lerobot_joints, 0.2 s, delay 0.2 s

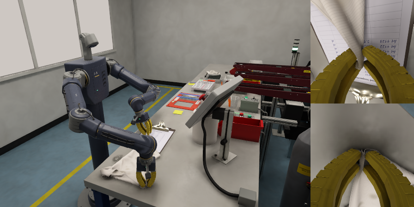R joints 75 52 -91 61 -119 91 53, 651 -551 864, -3 -2 -100, -94 -34 3, 5. L joints 64 1 -84 101 87 -122 37, 512 -136 901, 34 -4 -94, -93 12 -34, 1. Camera 973 -1339 1661, -29 88 -38, 95 31 -3
{"right_j1.pos": 75.0, "right_j2.pos": 52.2, "right_j3.pos": -91.2, "right_j4.pos": 61.1, "right_j5.pos": -119.3, "right_j6.pos": 90.6, "right_j7.pos": 53.0, "right_grip.pos": 5, "left_j1.pos": 63.8, "left_j2.pos": 1.4, "left_j3.pos": -84.0, "left_j4.pos": 101.1, "left_j5.pos": 86.9, "left_j6.pos": -122.1, "left_j7.pos": 37.5, "left_grip.pos": 1}

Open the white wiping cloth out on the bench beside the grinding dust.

{"right_j1.pos": 74.9, "right_j2.pos": 52.1, "right_j3.pos": -91.2, "right_j4.pos": 61.0, "right_j5.pos": -119.2, "right_j6.pos": 90.5, "right_j7.pos": 53.0, "right_grip.pos": 19, "left_j1.pos": 63.8, "left_j2.pos": 1.4, "left_j3.pos": -84.0, "left_j4.pos": 101.1, "left_j5.pos": 86.9, "left_j6.pos": -122.1, "left_j7.pos": 37.4, "left_grip.pos": 1}
